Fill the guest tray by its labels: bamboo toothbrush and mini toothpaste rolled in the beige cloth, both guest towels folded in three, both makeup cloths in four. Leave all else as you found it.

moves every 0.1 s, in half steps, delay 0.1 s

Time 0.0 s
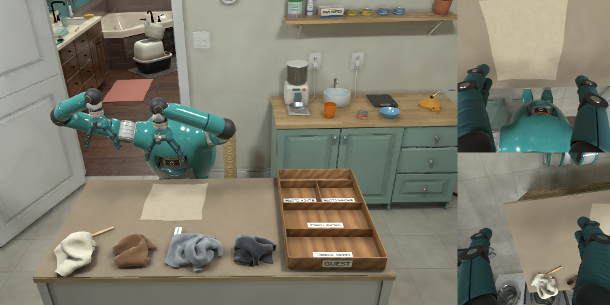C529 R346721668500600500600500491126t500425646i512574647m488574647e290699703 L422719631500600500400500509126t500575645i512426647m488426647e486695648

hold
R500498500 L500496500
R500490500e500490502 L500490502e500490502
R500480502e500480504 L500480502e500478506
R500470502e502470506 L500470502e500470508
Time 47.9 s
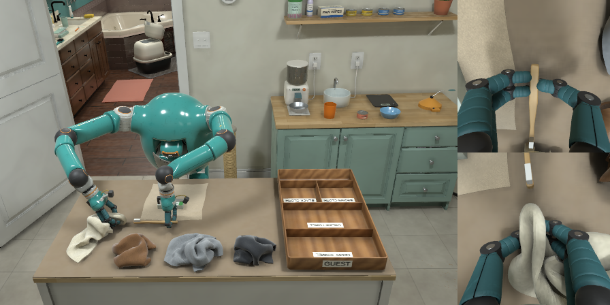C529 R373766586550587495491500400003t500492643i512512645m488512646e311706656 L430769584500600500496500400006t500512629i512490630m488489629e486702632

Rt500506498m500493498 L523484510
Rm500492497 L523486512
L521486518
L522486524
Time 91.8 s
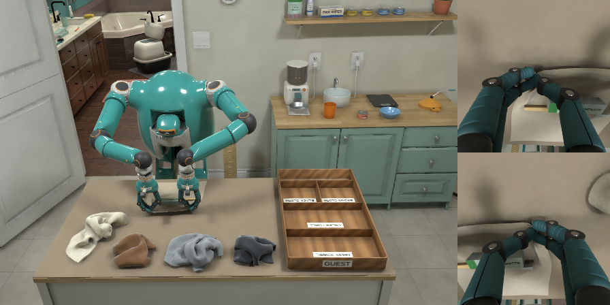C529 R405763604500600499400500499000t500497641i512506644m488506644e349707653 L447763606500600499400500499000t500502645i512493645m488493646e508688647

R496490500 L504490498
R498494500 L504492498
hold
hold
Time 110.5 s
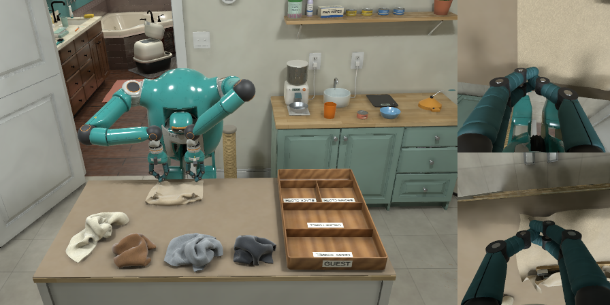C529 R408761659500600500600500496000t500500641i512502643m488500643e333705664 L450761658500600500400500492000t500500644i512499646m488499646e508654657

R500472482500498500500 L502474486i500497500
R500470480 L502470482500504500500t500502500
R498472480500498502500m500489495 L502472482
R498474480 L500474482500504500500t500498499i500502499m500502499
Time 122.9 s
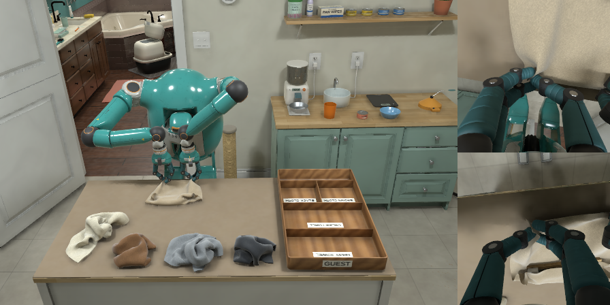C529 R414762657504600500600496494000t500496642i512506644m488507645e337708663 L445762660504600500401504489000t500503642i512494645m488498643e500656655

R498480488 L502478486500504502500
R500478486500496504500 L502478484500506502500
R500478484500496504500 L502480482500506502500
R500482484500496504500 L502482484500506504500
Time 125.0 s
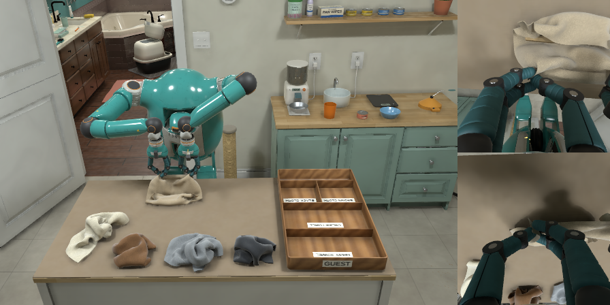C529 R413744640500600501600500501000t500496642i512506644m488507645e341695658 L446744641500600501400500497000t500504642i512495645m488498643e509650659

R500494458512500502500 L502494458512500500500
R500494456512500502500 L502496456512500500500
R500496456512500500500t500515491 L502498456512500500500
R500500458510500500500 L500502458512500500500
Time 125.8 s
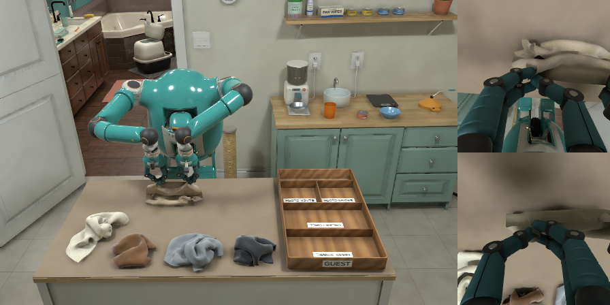C529 R413744622500598519600500501000t500496642i512506644m488507645e353693654 L446744622499598519400500497000t500504642i512494645m488498643e502662653

R500522462506500500500 L502522460510500498500
R498524466506500500500 L500526464510500500500
R498524468 L502526466508500500500
R500528468504498502500 L502530468508500500500
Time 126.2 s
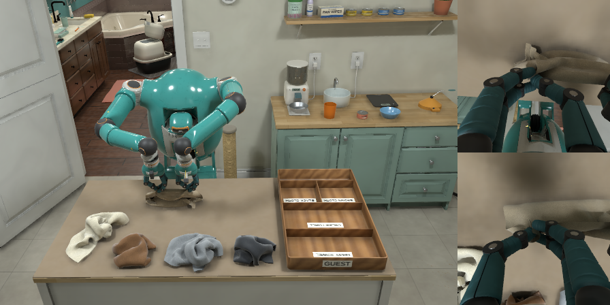C529 R413748614500597524600500500000t500496642i512506644m488507645e361695652 L446749614500596527400500497000t500504642i512494645m488498643e495672651

R500532470504498502500 L502532468506500500500
R500536472504500500500 L502536470506500498500
R498538474 L500538474506500498500
R498538482500500502500 L500538482504500500500
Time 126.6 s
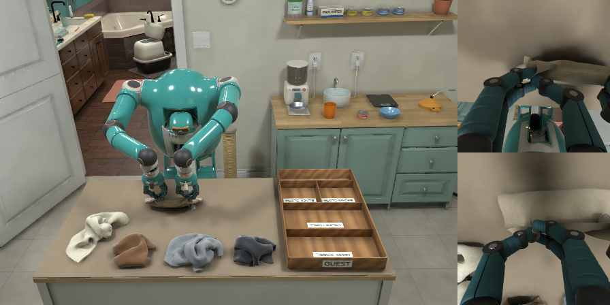C529 R413754608500596527600500501000t500496642i512506644m488507645e368696652 L446754609499595532400500497000t500504642i512494645m488498643e487680650

R500536488500500502500 L502534488502502500500
R500534494 L502532494
R500532498 L502530498500500498500
R498528498 L502524498
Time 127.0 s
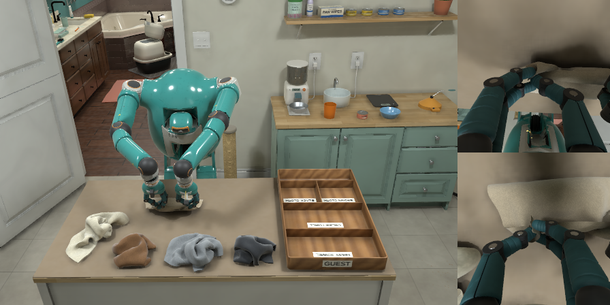C529 R413761606500596528600500501000t500496642i512506644m488507645e374699652 L446762606500594534400500498000t500504642i512494645m488498643e479689651

R498522500 L502520500
R500512500
L500504500
hold
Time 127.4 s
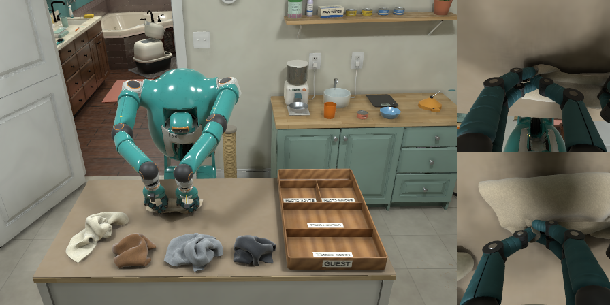C529 R413766606500596528600500501000t500496642i512506644m488507645e375701653 L446766606500594534400501497000t500504642i512494645m488498643e477692652

hold
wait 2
R498502500t500515492m500485493 L502500500
R496502500t500508496i500493497m500491496 L504500498t500491495i500509496m500504498
R494504500t500497501i500502501m500501500 L504500498t500503501i500498500m500494502
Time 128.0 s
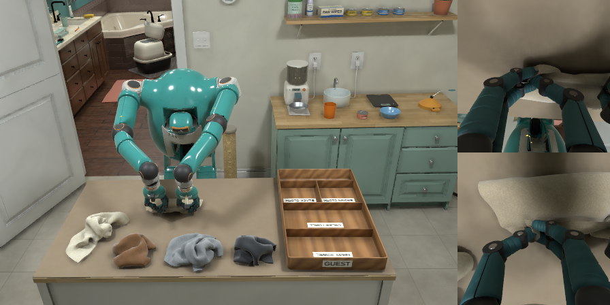C529 R413766606500596528600500501000t500496642i512506644m488507645e375701653 L446766606500594534400501497000t500504642i512494645m488498643e477692652

R494504500t500489503i500508502m500507501 L506500500t500510503i500493502m500489504
R494502500t500483504i500514502m500513502 L506500500t500517503i500485501m500484503
R496500500t500488503i500509502m500508502 L504500500t500512503i500490502m500492502
R496500500t500487501i500512501m500512501 L504500500t500513501i500487501m500488501
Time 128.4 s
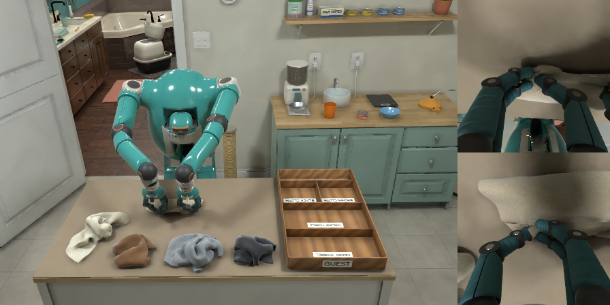C529 R412766606500596528600500501009t500487645i512513646m488513646e374701653 L448766606500594534400501497006t500512645i512489646m488489646e478692651

R494500500t500497500i500503500m500504500 L506502500t500503500i500496500m500495500
R494500500t500491500i500510500m500511500 L508502500t500509500i500487500m500488500
R494502500t500498500i500503500m500503500 L508502500t500502500i500493500m500496500
R494500500t500491500i500509500m500509500 L508502500t500510500i500484500m500489500
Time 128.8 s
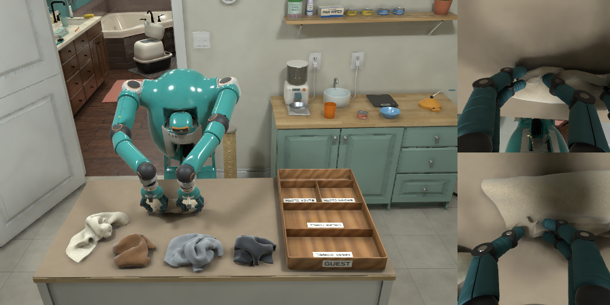C529 R411766606500596528600500501028t500477646i512522647m488522647e373701653 L449766606500594534400501497026t500523646i512480646m488480646e479692651

R492500500t500498500i500503500m500503500 L508502500t500503499i500491500m500496500
R490500500t500494500i500506500m500507500 L510500498t500507500i500486500m500493500
R490494502m500504500 L510494498498500500500t500504500i500490500
R488474502494500500500e460484498 L512474498492500500500
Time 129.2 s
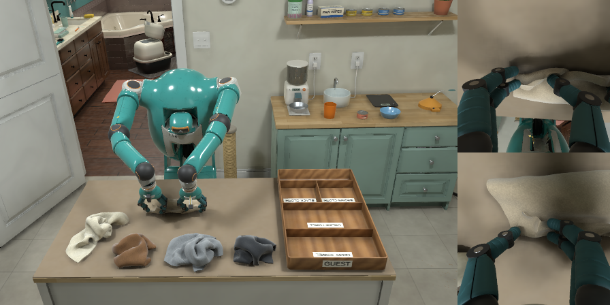C529 R409766606500596528600500501041t500471646i512528647m488529647e371701653 L451767605500594534400501497043t500530645i512468646m488472647e481691651

R484456504488500500500e440476500 L514456500488500500500i500501501
R480452506488502500500e440478504 L510454502488494500500i500506501e552434500
R478460508490504500500e446482506 L502462506488488500500t500501500i500506501m500499500
R476468508490504500500 L498468508490482498500i500504500
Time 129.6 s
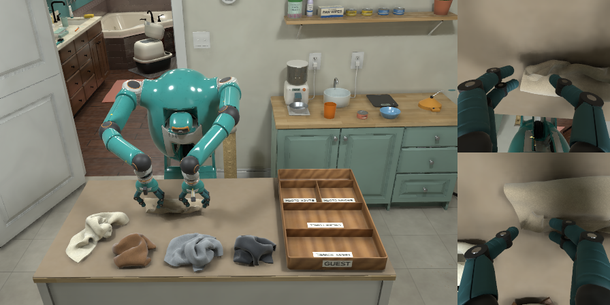C529 R406758606499598521600501500047t500468646i512531647m488532647e360697653 L453759605500596527400501496049t500533646i512464647m488469647e491680650

R476470510490504500500 L496470508492476496500t500502500i500501500m500498500
R474472516490506500500 L494474512492470496500i500499500
R474474518490506500500 L492476516490470496500t500502500i500498500m500497500
R474476520490504500500 L492478518490468496500t500502500
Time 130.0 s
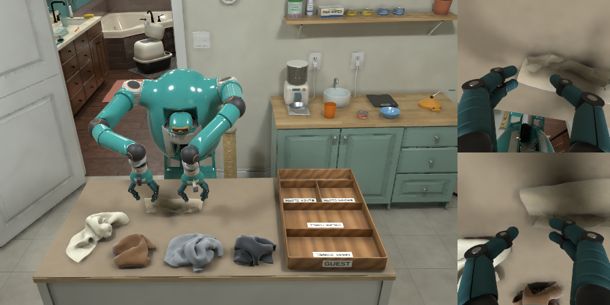C529 R400752609500599512600501497047t500467646i512531647m488532647e348695655 L452753607498598519403503478050t500534646i512467647m488467647e498671651

R474478522490504500500 L492480520490466496500t500503500i500497500m500497500
R474478522492506500500 L492480520488466496500i500498500
R474478522492506500500 L490482518488466496500t500503500i500497500m500497500
R474482522494504500500 L490486518490466496500i500498500m500498500
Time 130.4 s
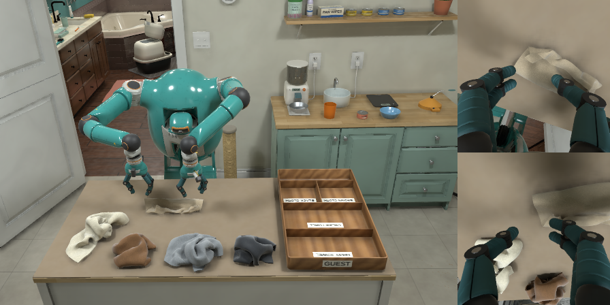C529 R394746614500600504600500492047t500467646i512531647m488532647e335692660 L450748612498600509413502451055t500537646i512464647m488465647e502660654

R474484520496502500500 L490488516490466496500i500498500m500498500
R476484518 L490490514490466496500
R476484516498500500500 L490492512494468496500t500501500i500498500m500498500
R476486516 L490494510498468498500i500499500
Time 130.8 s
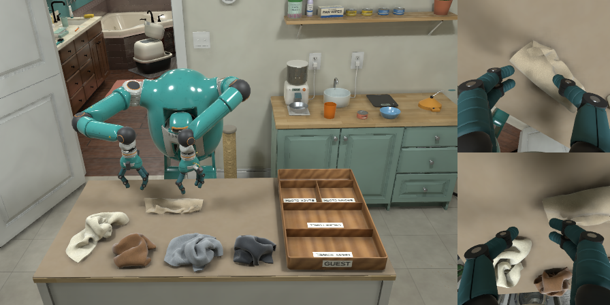C529 R389743618500600500600500491047t500467646i512531647m488532647e330690663 L448745615499600501426500433058t500538646i512463647m488463647e502655655

R474486516 L490494510498468500500t500502500i500498500
R474486518 L490496510500466500500i500499500
R474486518 L488496510500464500500m500499500
R474486516 L488494508500466500500i500499500e482484504
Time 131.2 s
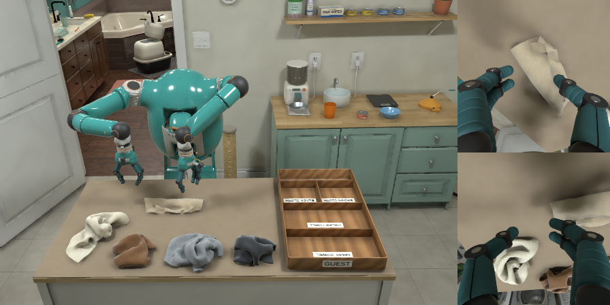C529 R383739622500600500600500491047t500467646i512531647m488532647e323688668 L446744617500600500449500414061t500540646i512461647m488462647e499651656

R474486516 L490496508500466500500t500501500m500498500
R476488518 L490498506500466500500
R478490518 L490498508502468500500t500501500i500499500
R478490514 L490496508502470500500t500501500
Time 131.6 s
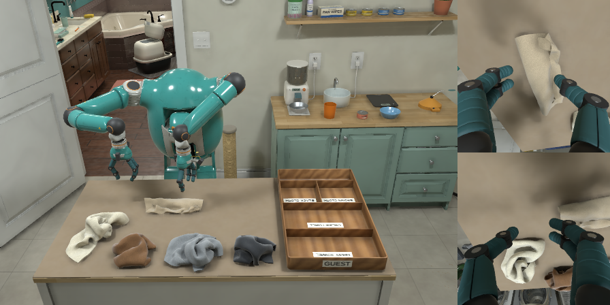C529 R377736626500600500600500491047t500467646i512531647m488532647e318686672 L443743619500600500473500404063t500541646i512461647m488460646e496648657

R480492514 L492498506500472500500i500499500
R482492514 L492498506500474500500
R484492512 L492498506500478500500t500501500i500499500m500499500
R488494508 L494498504500484500500i500499500
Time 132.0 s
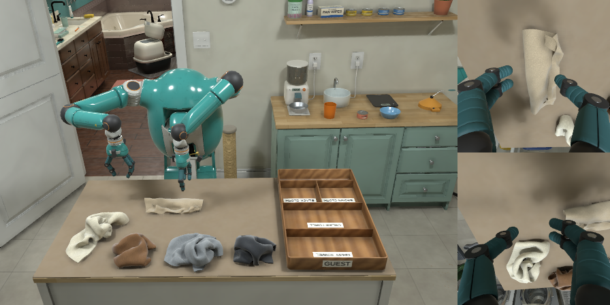C529 R373734629500600500600500491047t500467646i512531647m488532647e314684675 L442743620500600500493500400064t500541646i512460647m488460646e494647658

R492496506 L496500502500488500500
R494496502 L498500500500492500500
hold
R500500500
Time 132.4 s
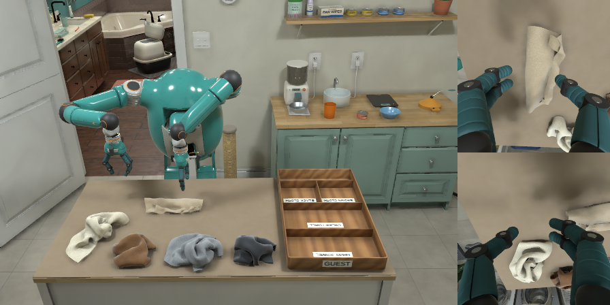C529 R371733630500600500600500491047t500467646i512531647m488532647e313684676 L441743621500600500501500400065t500542646i512460647m488459646e493646658

hold
Lt500501500i500499500m500499500
L492506500498500500500
L482512500496500500500i500498500m500498500
L474518498494500500500t500501500m500499500
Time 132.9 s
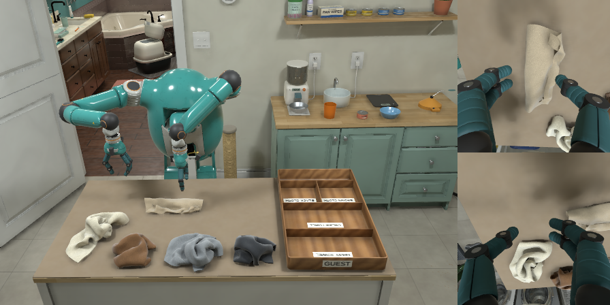C529 R371733630500600500600500491047t500467646i512531647m488532647e313684676 L440743621500600499501499400066t500543646i512459647m488459646e493646658

L470522496492500500500t500502500i500498500m500498500
L466524498492500500500
L466526498494500500500
L470528498494500500500i500499500
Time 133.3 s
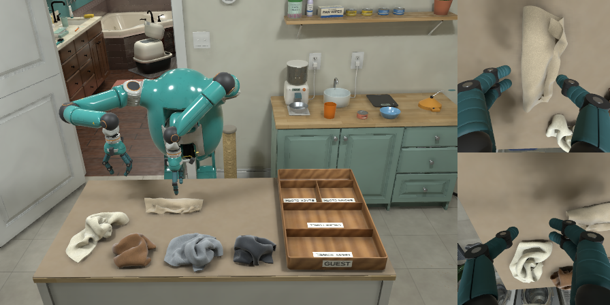C529 R371733630500600500600500491047t500467646i512531647m488532647e313684676 L432749620500600494501494400070t500544645i512457647m488457646e484649657

L476532498
L482536500
L488540500
L492542500
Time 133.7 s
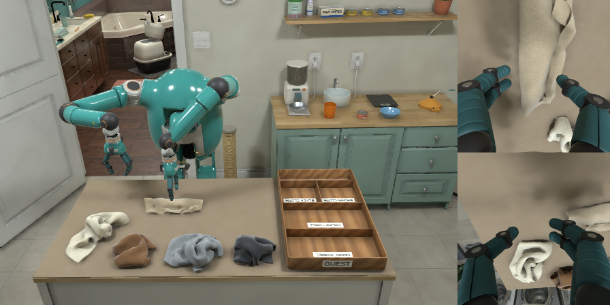C529 R371733630500600500600500491047t500467646i512531647m488532647e313684676 L428756620500600492501492400070t500544646i512457647m488457646e480653656

L494540500
L498532500
L500522500
L500516500e490504500
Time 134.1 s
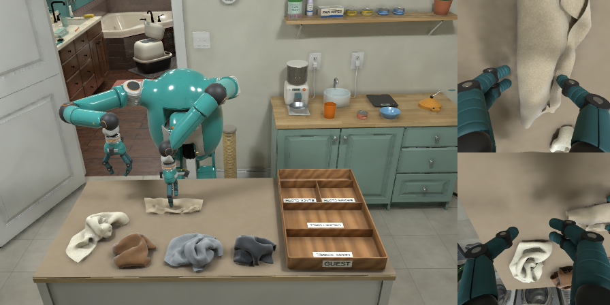C529 R371733630500600500600500491047t500467646i512531647m488532647e313684676 L427764620500600492501492400070t500544646i512457647m488457646e477659654

L500514500e490504500
L500510500
L500504500
L500504502
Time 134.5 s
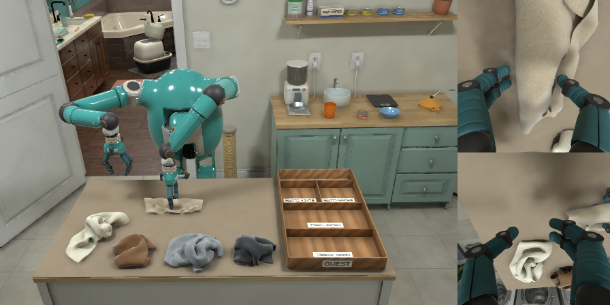C529 R371733630500600500600500491047t500467646i512531647m488532647e313684676 L427766620500600492501492400070t500544646i512457647m488457646e476660654

hold
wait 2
L500500498t500497500i500502500m500502500
L500500496t500494500i500505500m500505500
L500500496t500499500i500501500m500501500
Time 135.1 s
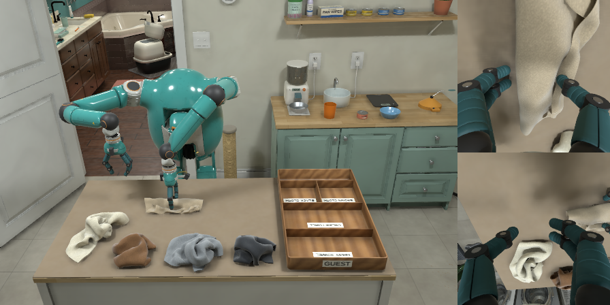C529 R371733630500600500600500491047t500467646i512531647m488532647e313684676 L427766619500600492501492400067t500542646i512458647m488458646e476660654

L500500496t500495500i500505500m500505500
L500500496t500497500
L500500496i500502500m500502500
L500500494t500492499i500506500m500506500
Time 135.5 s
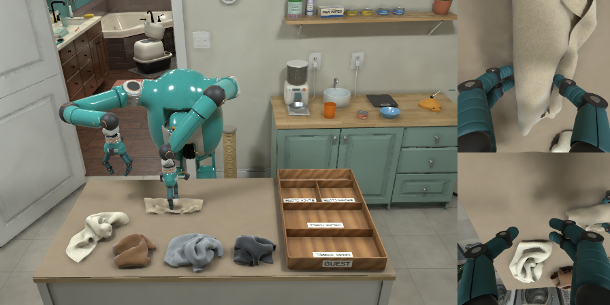C529 R371733630500600500600500491047t500467646i512531647m488532647e313684676 L427767619500600492501492400059t500538646i512462647m488462646e476661654

L500498494t500499500i500501500m500501500
Lt500494499i500506499m500505499
L500500498t500491499i500508499m500509499
Lt500490498i500509499
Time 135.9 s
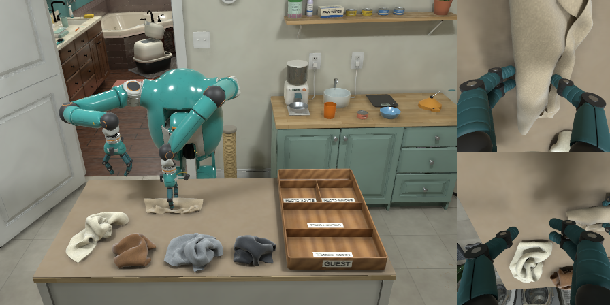C529 R371733630500600500600500491047t500467646i512531647m488532647e313684676 L427766618500600492501492400051t500534645i512466646m488465646e476661654

Lt500488498i500510499m500510499
L500500498t500490498i500509499m500510499
hold
Lt500496500i500504500m500504500
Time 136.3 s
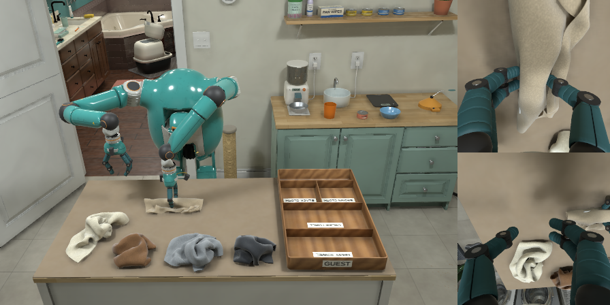C529 R371733630500600500600500491047t500467646i512531647m488532647e313684676 L427766617500600492501492400034t500525644i512474646m488474646e476661654

Lt500497500
Li500503500m500503500
Lt500496499
L500506498t500494499i500505500m500505500
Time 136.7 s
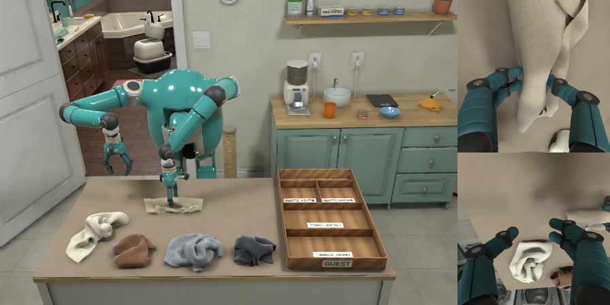C529 R371733630500600500600500491047t500467646i512531647m488532647e313684676 L427766617500600492501492400033t500525645i512475646m488475646e476661654

Lt500493498i500506499m500506499
L500506498t500492498i500507499m500507499
Lt500491498i500508499m500508499
L500506498t500490497i500508498
